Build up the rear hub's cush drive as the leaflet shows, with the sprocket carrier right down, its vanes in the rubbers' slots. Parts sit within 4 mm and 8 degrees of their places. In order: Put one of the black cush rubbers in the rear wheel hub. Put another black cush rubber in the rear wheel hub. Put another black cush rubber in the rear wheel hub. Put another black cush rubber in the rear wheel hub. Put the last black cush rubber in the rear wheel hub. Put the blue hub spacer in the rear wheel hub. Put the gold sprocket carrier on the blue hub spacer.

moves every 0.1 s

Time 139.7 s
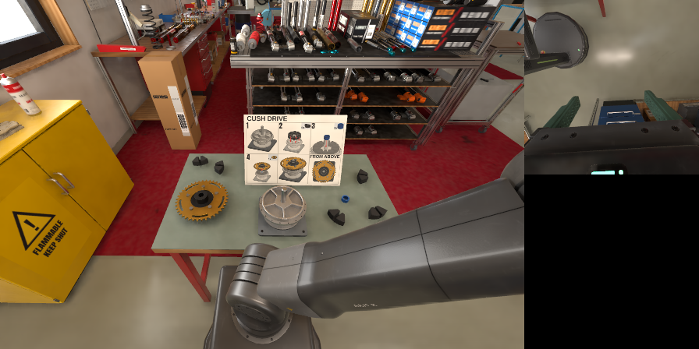C545 R638570225500600501600500502110e558527268 E500545

R492507536500497500500
R491508542500496500500
R490509546500496499500
R490510547500496500500
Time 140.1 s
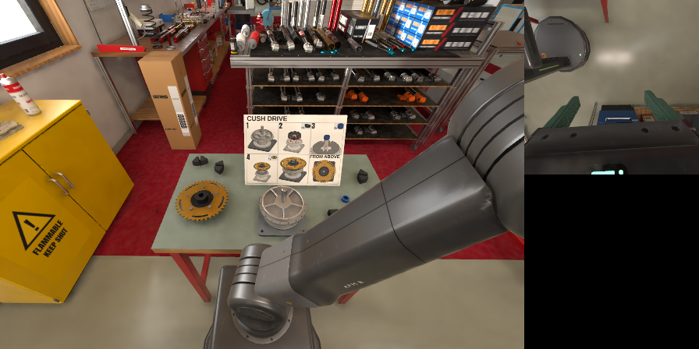C545 R635574244500600500600500508110e549520276 E500545

R490510548500496500500
R491511548500497500500
R490511547500496500500
R491511547500496500500
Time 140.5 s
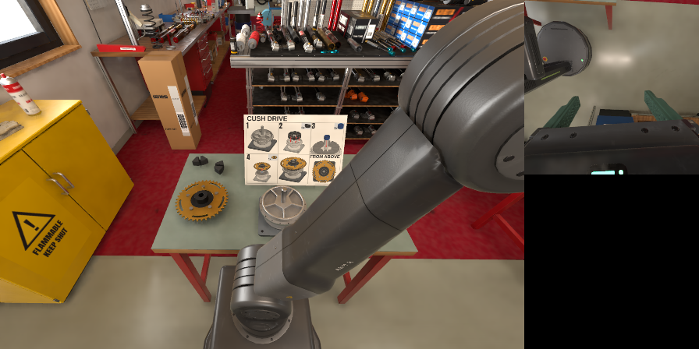C545 R631580264500600500599500514110e541516284 E500545

R491511547501496500500
R490510547501496500500
R490510546500496500500
R490510547500496500500
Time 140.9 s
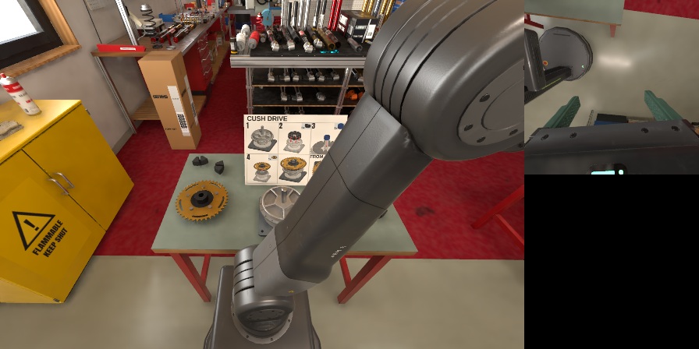C545 R627585285500600500598500520110e536514290 E500545

R490511547501496500500
R491511547501496500500
R489512546500496500500
R486515545500496500500
